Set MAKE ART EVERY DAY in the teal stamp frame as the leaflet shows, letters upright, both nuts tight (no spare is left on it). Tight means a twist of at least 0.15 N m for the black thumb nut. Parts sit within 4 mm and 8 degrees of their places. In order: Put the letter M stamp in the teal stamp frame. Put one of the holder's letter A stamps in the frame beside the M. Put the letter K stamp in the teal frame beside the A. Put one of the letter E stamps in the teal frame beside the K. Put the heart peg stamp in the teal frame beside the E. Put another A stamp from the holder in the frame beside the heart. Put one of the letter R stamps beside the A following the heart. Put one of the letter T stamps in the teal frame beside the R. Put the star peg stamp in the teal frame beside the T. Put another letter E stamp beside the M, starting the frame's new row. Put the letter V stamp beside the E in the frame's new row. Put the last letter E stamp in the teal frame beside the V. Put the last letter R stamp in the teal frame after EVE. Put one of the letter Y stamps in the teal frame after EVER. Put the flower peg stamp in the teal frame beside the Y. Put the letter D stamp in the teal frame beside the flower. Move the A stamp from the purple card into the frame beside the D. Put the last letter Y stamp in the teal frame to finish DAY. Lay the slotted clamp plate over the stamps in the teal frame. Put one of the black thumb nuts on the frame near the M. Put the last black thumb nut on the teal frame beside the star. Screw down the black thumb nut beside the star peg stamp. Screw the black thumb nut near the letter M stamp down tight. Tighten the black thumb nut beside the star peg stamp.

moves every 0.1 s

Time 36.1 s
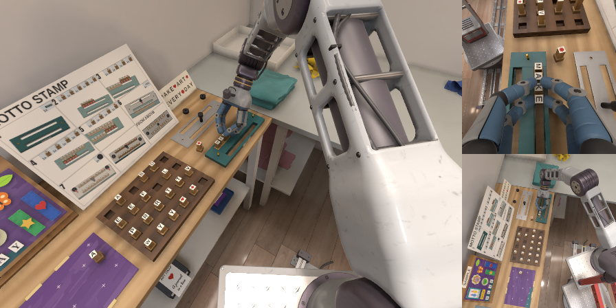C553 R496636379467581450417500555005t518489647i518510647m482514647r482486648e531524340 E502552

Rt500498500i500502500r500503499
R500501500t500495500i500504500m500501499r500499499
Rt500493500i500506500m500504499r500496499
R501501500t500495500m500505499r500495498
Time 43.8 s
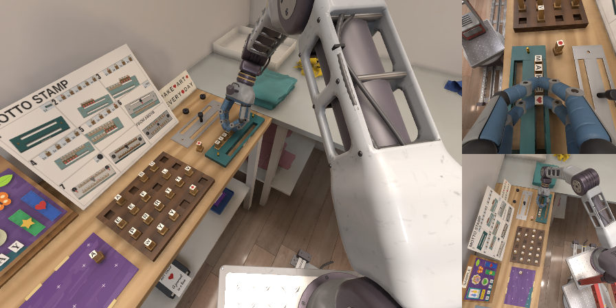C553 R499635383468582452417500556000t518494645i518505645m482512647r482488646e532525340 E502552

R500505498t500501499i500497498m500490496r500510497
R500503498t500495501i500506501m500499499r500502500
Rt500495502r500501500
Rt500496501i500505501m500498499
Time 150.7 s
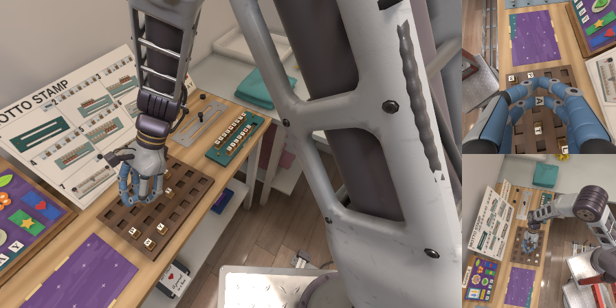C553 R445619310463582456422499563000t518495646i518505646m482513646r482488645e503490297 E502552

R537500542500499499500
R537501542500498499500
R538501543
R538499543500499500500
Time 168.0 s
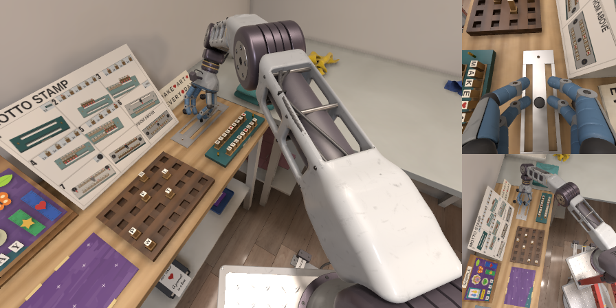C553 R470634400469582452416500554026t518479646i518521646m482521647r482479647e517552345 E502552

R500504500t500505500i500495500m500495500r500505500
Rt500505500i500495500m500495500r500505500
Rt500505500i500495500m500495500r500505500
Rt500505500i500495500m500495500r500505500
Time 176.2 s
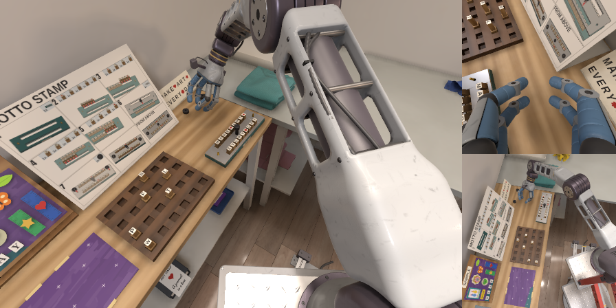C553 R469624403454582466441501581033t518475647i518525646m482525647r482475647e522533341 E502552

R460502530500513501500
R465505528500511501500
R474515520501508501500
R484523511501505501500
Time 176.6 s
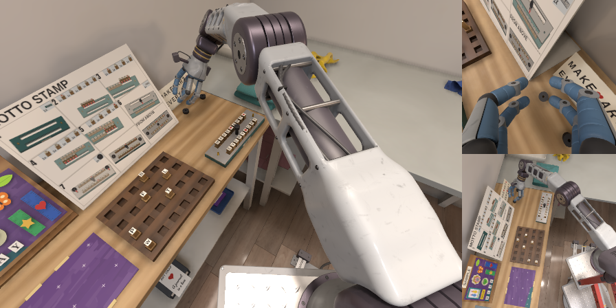C553 R455627414449582473454501589033t518475647i518525646m482525647r482475647e516550344 E502552

R493525505
R497520502
R499511501
hold
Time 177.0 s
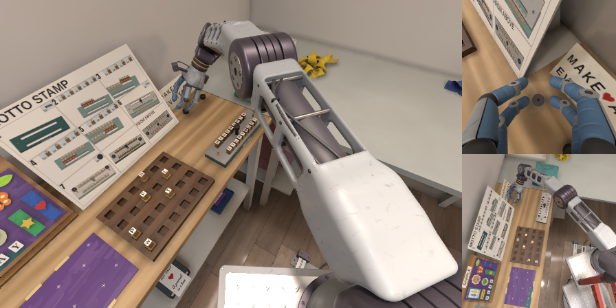C553 R453635415448582475456500590033t518475647i518525646m482525647r482475647e515557345 E502552

hold
R500500500
R500501500
R500505498
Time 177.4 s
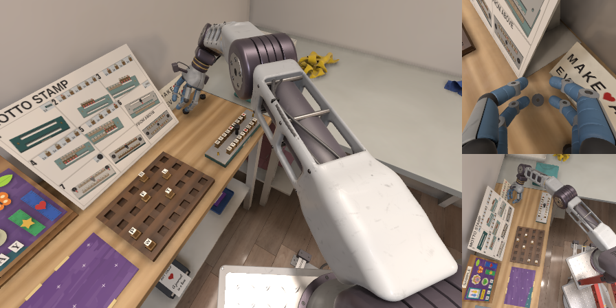C553 R453635415448582475456500590033t518475647i518525646m482525647r482475647e515557345 E502552

R500509497
R500512497
R500513498t500502500i500499500m500498500r500503500
R500511499t500505500i500495500m500494500r500506500
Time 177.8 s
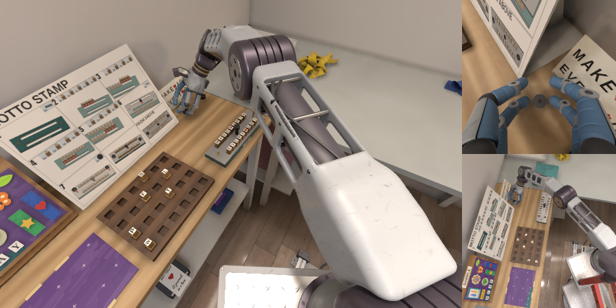C553 R453640414448582475456500590033t518476647i518525646m482525647r482476647e514558345 E502552

R501508499t500509500i500492500m500491500r500509500
R501505499t500505500i500489500m500494500r500506500
Rt500505500i500495500m500494500r500506500
Rt500504500i500495500m500499499r500501499
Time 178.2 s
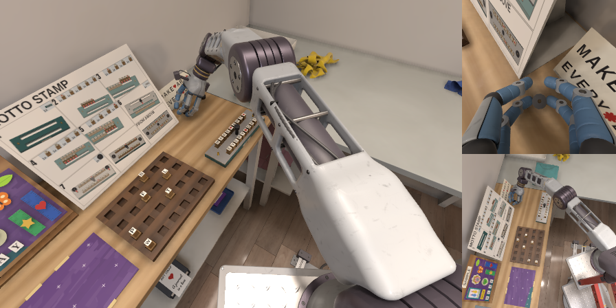C553 R453642414448582475456500590016t518483647i518515647m482519647r482482647e514559346 E502552

Rt500506498i500494497m500490496r500510496
Rt500512494i500484492m500479491r500521491
Rt500516492i500477488m500471487r500528487
Rt500512494i500483491m500473487
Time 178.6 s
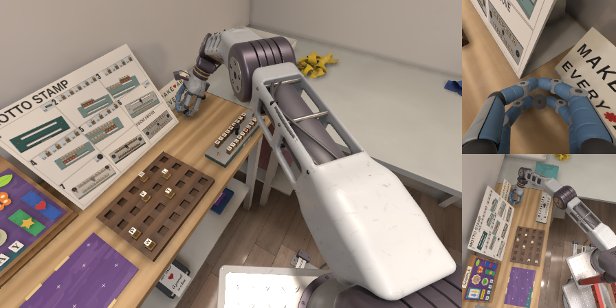C553 R453642414448582475456500590000t518493643i518505641m482517646r482483646e514559346 E502552

Rt500508496i500488494
Ri500489495m500474488r500526488
Rt500507496i500490495m500475488
R500499501t500507497m500475489r500525489
R499492501t500506497i500490495m500476489
R499482501
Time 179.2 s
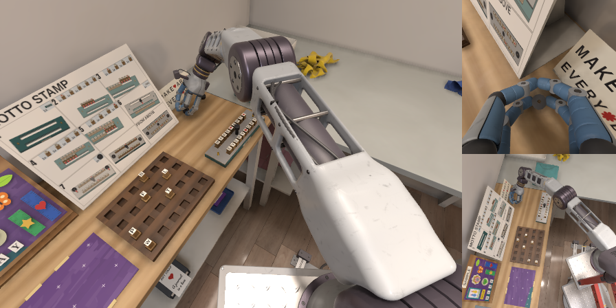C553 R453640414448582475456500590000t518493643i518504642m482517646r482483646e514558345 E502552

R499471499
R501466497
R507470488500498500500i500491496m500476490r500524489
R514480478500496500500
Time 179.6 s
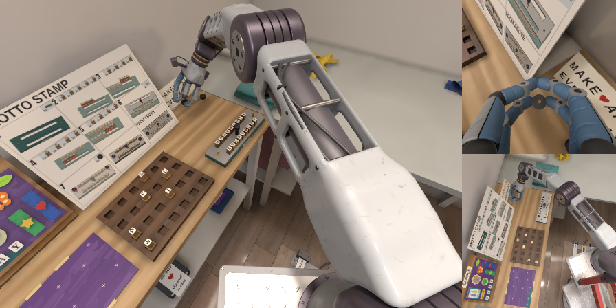C553 R454628411449582474454500589000t518493643i518504642m482517646r482483646e515547344 E502552

R521490467500494500500
R525497460500493499500
R527500456499492499500t500506497
R527499456499492500500m500477490r500524490
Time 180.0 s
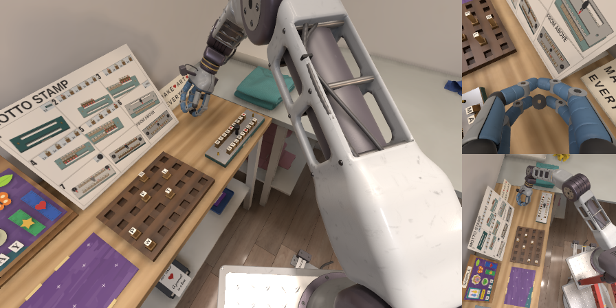C553 R465626394452582469446500584000t518493643i518504642m482517646r482483646e519527338 E502552

R528499457500492500500
R529498456500491499500
R528499457499491499500
R527498457499492499500i500492496r500523490
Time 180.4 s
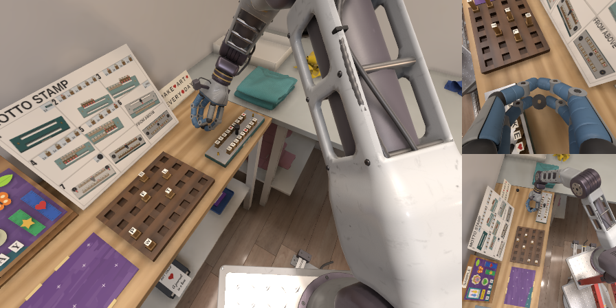C553 R477626376456582464436500577000t518493643i518504642m482517646r482483646e524513331 E502552

R526499457500492500500
R525499458500492500500t500505497
R520503465499493500500
R514507474499495499500
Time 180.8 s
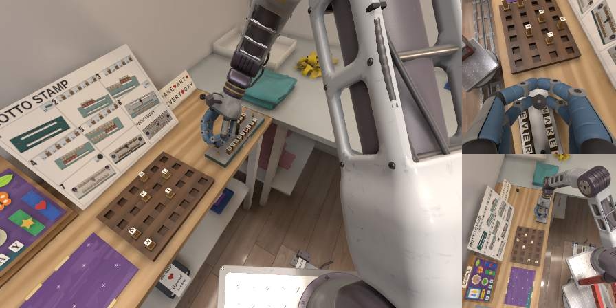C553 R486626359459582460429499571000t518493643i518504642m482517646r482483646e528504325 E502552

R507512486t500506497i500491495m500476489r500524489
R502513495t500507497i500490495m500475489r500526489
R500510499t500508496i500489494m500474488r500526488
hold
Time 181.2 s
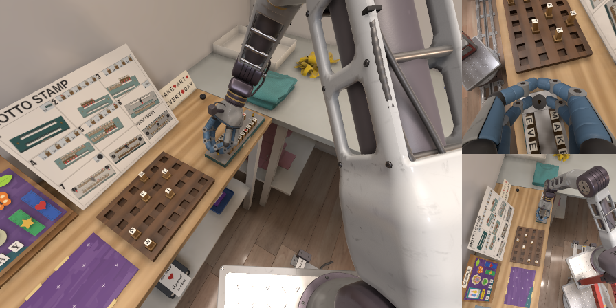C553 R487631357460582459428500570000t518493643i518504641m482517646r482483646e527505326 E502552

hold
Ri500490495
hold
R500502500t500507497m500475489
R500505499
R500506499
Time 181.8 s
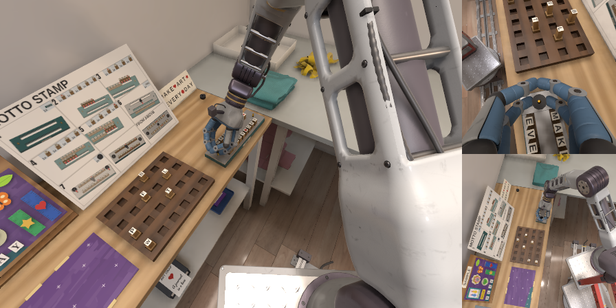C553 R487632357460582459428500570000t518493643i518504641m482517646r482483646e527505327 E502552

R500505499
R500505500r500525489
R500506501i500491496m500476489
R500506501t500506497r500524489
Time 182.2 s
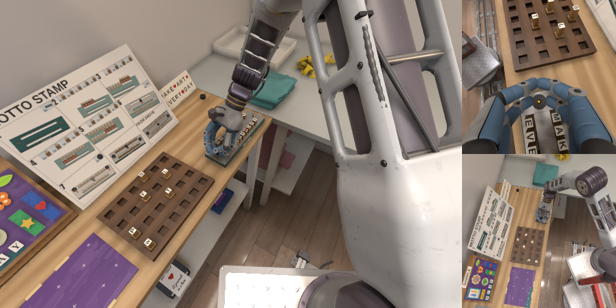C553 R487634357460582459428500569000t518493643i518504642m482517646r482483646e527507328 E502552

R500505501m500476490
R500504500i500491496m500477490r500524490
Ri500492496
Rr500524490
hold
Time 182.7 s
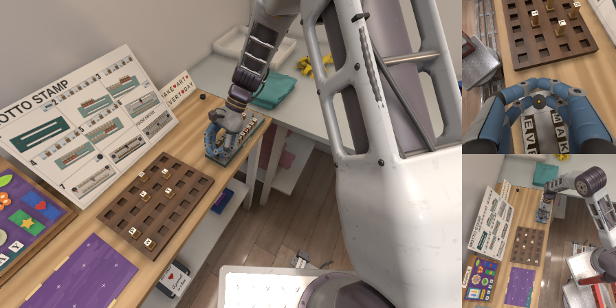C553 R487635357460582459428500570000t518493643i518504642m482517646r482483647e527508328 E502552

Rr500523490
Rm500478490
Rt500505497i500493496
Rt500500499i500499499m500485494r500516494
Rt500491502i500510503m500497498r500504498
Rt500486504i500518505m500505500r500496500
Rt500487504i500517505m500506501r500495500
Rt500492502m500506501r500495500
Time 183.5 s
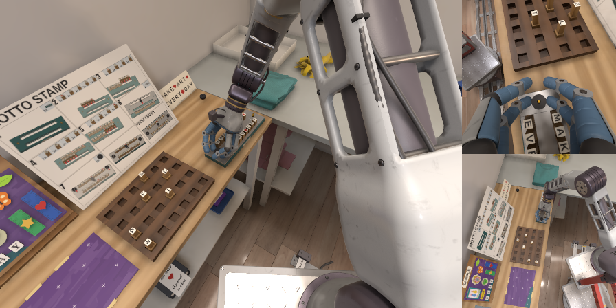C553 R487635357460582459428500570022t518480646i518518646m482520646r482480647e527508328 E502552

Rm500503500
Ri500502500m500501500r500499500
R501499500
R501491500
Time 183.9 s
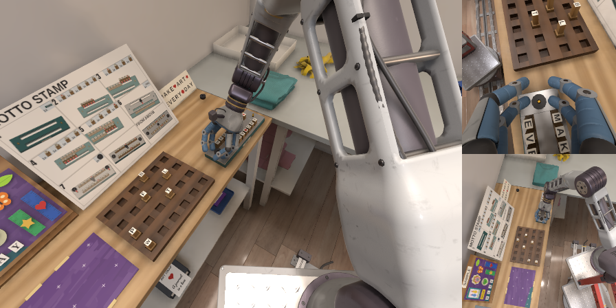C553 R488635357460582459428500570029t518477647i518523647m482523647r482477647e527508328 E502552

R501483502t500498500i500502500m500501500r500499500
R498482511500503500500m500502500r500498500
R494488522500507500500i500502500
R491493535500511500500
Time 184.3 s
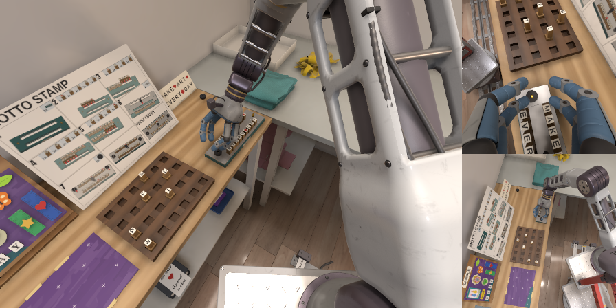C553 R486629363458582461433500574033t518475647i518524647m482525647r482475647e528505327 E502552

R489497546500514500500
R488500553500516500500
R486501556500517501500
R486500556501518501500
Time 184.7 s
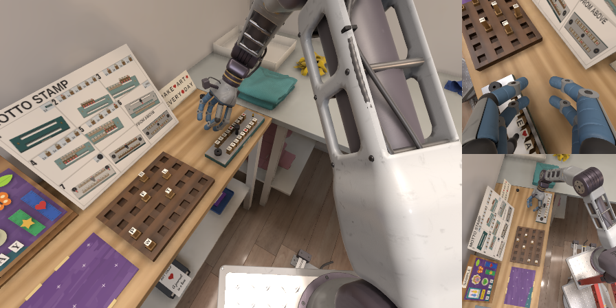C553 R480628386450582472452501587034t518475647i518525647m482525647r482475647e528514333 E502552

R487500554501518500500
R487500554501517500500
R488502556500517500500
R488501556500518500500
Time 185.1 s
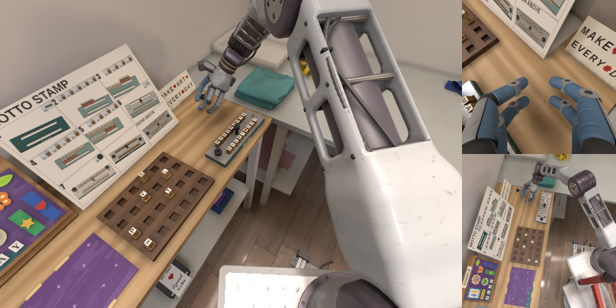C553 R475629409445582484474501597034t518475647i518525647m482525647r482475647e527525339 E502552

R487499555501518501500
R486499554501517501500
R487501553501517500500
R489505545501514500500
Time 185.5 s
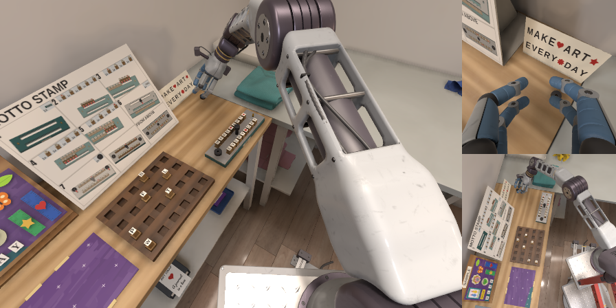C553 R469628431443582498498501600034t518475647i518525647m482525647r482475647e526542345 E502552

R492509534501511500500
R495515521501507500500
R497517511
R498512504
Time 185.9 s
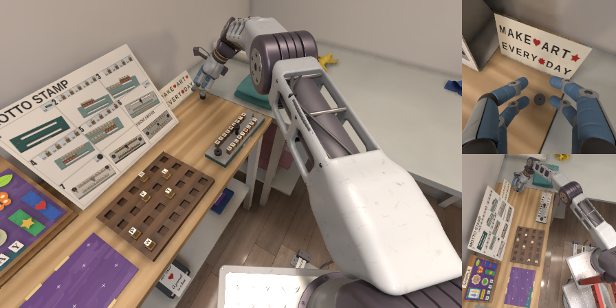C553 R468634439443582503506500600034t518475647i518525647m482525647r482475647e525557348 E502552

hold
hold
hold
R500505500
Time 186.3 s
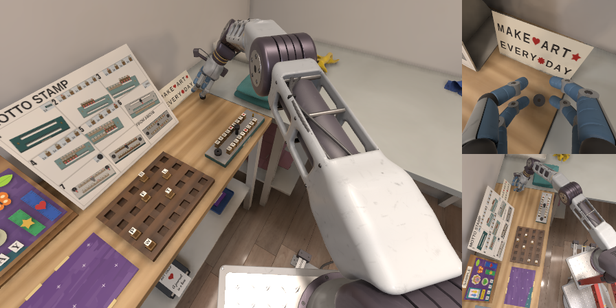C553 R467635439443582503506500600034t518475647i518525647m482525647r482475647e524558348 E502552

R499511500
R499514500
R499513500t500502500i500498500m500498500r500502500
R499512500t500506500i500494500m500494500r500505500
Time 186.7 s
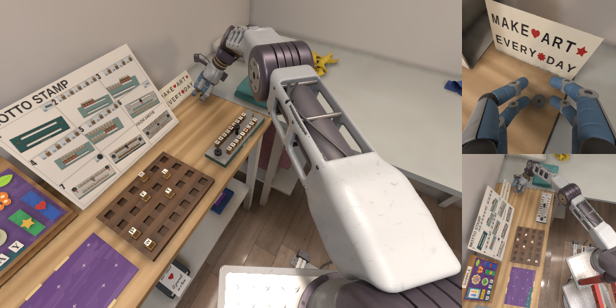C553 R467640439443582503506500600032t518476647i518524647m482524647r482476647e524562349 E502552

R499510500t500509500i500491500m500491500r500509500
R500506500t500505500m500489500r500511500
Rt500506500i500494500m500494500r500505500
Rt500501499i500498499m500497499r500502499
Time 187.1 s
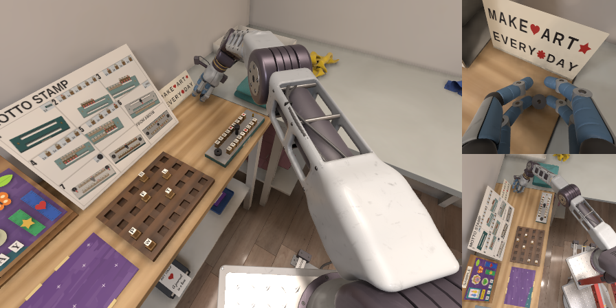C553 R467642439443582504506500600015t518484647i518516647m482519648r482481648e524563349 E502552

Rt500507498i500491497m500489496r500510496
Rt500511494i500483492m500480491r500519491
Rt500517492i500476488m500472486r500528487
Rm500471486r500528487
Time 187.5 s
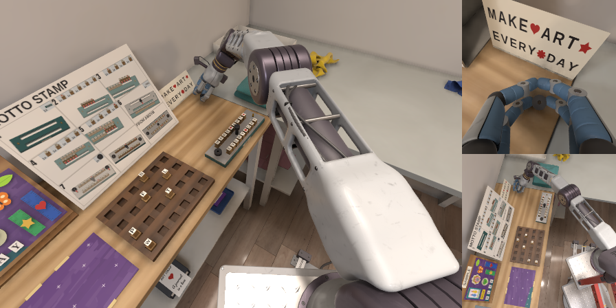C553 R467642439443582504506500600000t518493643i518504642m482517646r482483646e524564349 E502552

Rt500509496i500487493m500472487r500527488
Rm500473487r500526488
hold
R500499500t500508496i500488494m500474488r500525489
R500491499i500489494
R501481499t500507496m500475488r500524489
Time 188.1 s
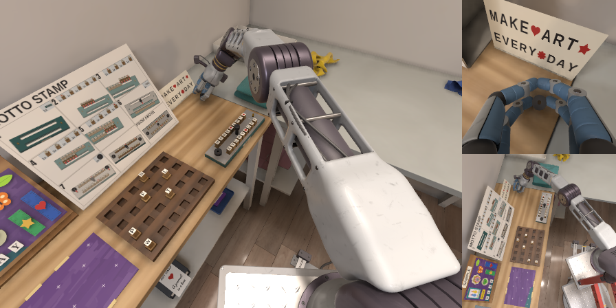C553 R467640439443582504506500600000t518493643i518504642m482517646r482483646e524562349 E502552

R502468498t500507497i500489495m500475489
R506464496500499500500i500490495
R515471489500495500500
R525484483500490500500r500524490
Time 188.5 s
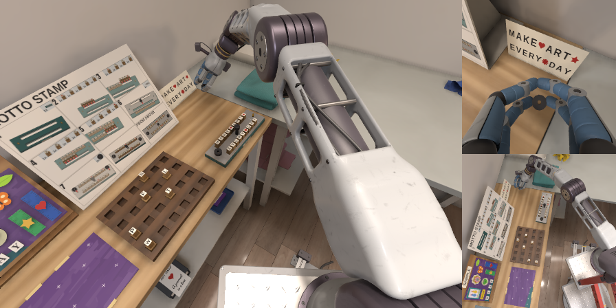C553 R471628436443582501502500600000t518493643i518504642m482517646r482483646e526549347 E502552

R535494476500486500500m500476490r500523490
R542498471499484500500t500506497i500491495m500477490r500522490
R547500469499483500500r500522491
R548500470500482500500i500492496m500478490r500521491
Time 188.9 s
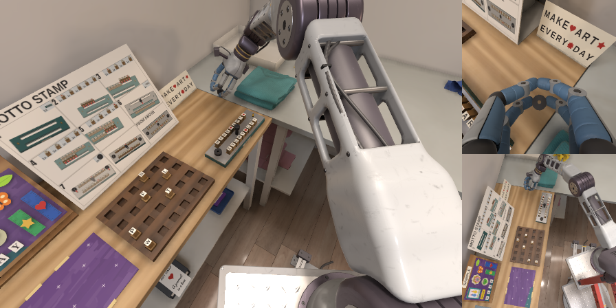C553 R489627424444582488479499598000t518493643i518504642m482517646r482483646e535538346 E502552

R547501471500482500500
R547502473499483499500
R546500473499483499500
R543499472499483500500
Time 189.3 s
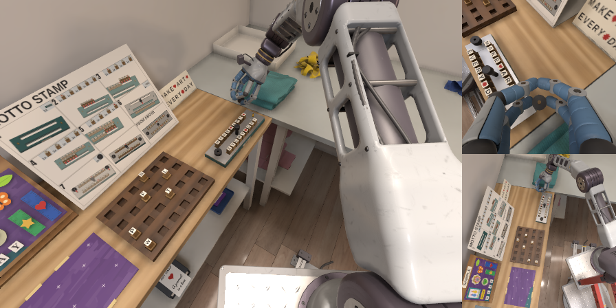C553 R508627412448582475456499590000t518493643i518504642m482518646r482483646e544531344 E502552

R536500476499485500500t500505497
R527505482499489499500
R515511489500493499500
R506514495t500507497i500491495m500477490r500522490
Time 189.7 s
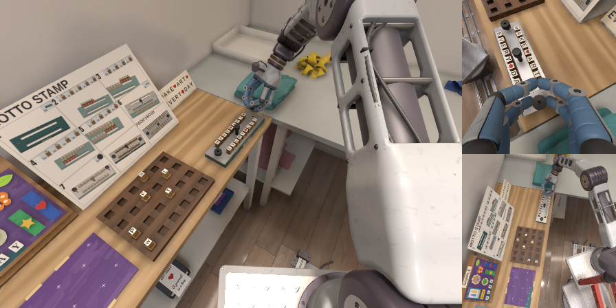C553 R518629405452582468444499583000t518493643i518504642m482518646r482483646e548529343 E502552

R502510498i500489495m500475489r500524490
R501504500t500508496i500489494r500524489
hold
Rt500507497i500490495m500476489r500523490
